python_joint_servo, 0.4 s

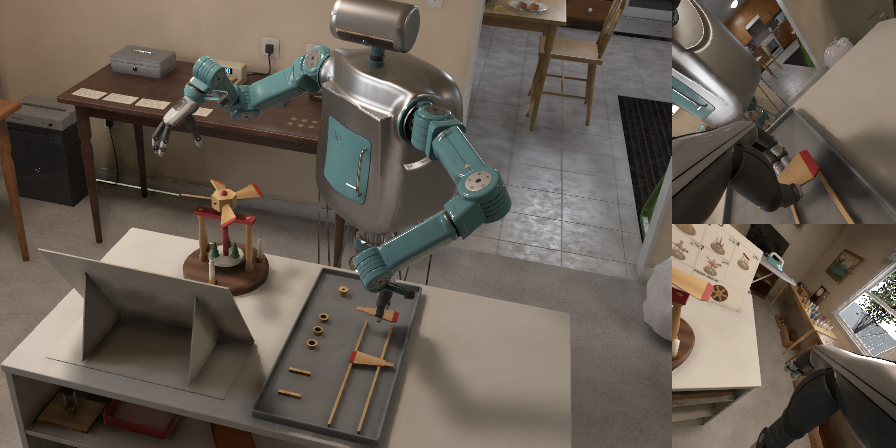R joints 42 44 -16 121 43 -102 33, 484 -295 230, 0 0 -100, 100 0 0, 96, tips 15 -12 123, 21 106 124, 4 106 125. L joints 96 76 -122 97 120 -80 -129, 292 405 62, -1 -1 -100, 74 67 -1, 24, tips 14 -26 124, 21 -66 125, 4 -64 125. Torso joints 354. Base. Camera 1205 1465 1157, -50 -69 -53, -83 56 6
right.servo_j([0.725, 0.767, -0.280, 2.118, 0.744, -1.774, 0.572])
right.gripper.move(0.096)
right.move_thumb(0.015, -0.012, 0.123)
right.move_index(0.021, 0.106, 0.124)
right.move_middle(0.004, 0.106, 0.125)
left.servo_j([1.679, 1.329, -2.128, 1.692, 2.093, -1.395, -2.245])
left.gripper.move(0.024)
left.move_thumb(0.014, -0.026, 0.124)
left.move_index(0.021, -0.066, 0.125)
left.move_middle(0.004, -0.064, 0.125)
torso.move(0.354)
base.move(0.000, 0.000, 0.000)

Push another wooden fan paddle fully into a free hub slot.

right.servo_j([0.725, 0.767, -0.280, 2.117, 0.744, -1.773, 0.572])
left.servo_j([1.722, 1.271, -2.106, 1.825, 2.008, -1.373, -1.977])
left.gripper.move(0.009)
left.move_thumb(0.015, -0.034, 0.122)
left.move_index(0.020, -0.060, 0.124)
left.move_middle(0.004, -0.062, 0.124)
